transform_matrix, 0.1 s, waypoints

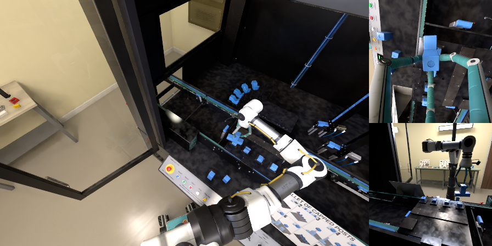R 438 -567 328, 0 1 -100, 19 -98 -1, 35, tips 0 -25 199, 23 13 199, -16 10 198. Base. Camera 41 -36 1276, 54 -18 -82, -33 -94 -1
matrix: 0.981 0.193 -0.001 0.438 0.193 -0.981 0.008 -0.567 0.000 -0.008 -1.000 0.328; gripper: 0.035; thumb: 0.000 -0.025 0.199; index: 0.023 0.013 0.199; middle: -0.016 0.010 0.198
base: 0.000 0.000 0.000

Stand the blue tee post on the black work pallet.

matrix: 0.994 0.110 -0.004 0.469 0.110 -0.994 -0.002 -0.654 -0.004 0.002 -1.000 0.324; gripper: 0.020; thumb: 0.000 -0.008 0.194; index: 0.003 -0.004 0.191; middle: -0.004 0.002 0.193
